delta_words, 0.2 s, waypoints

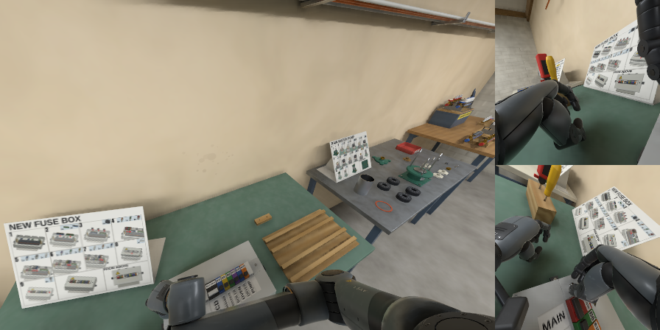R -231 627 158, 0 100 0, -93 0 38, 10, tips 17 34 124, 25 60 124, 6 60 125, -13 40 67. L -348 695 78, -45 74 50, 87 50 5, 5, tips 18 -31 108, 25 -61 109, 6 -44 74, -13 -40 66. Base. Head -14 34. Camera 1565, 0 56 83, 100 0 0

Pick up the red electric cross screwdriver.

R up 9 tipaway 0 open 1t500500500i500500500m500500500r500500499 L right 1 tipaway 0 close 1t500500500i500500500m500500500r500500500 B500500500 E500500
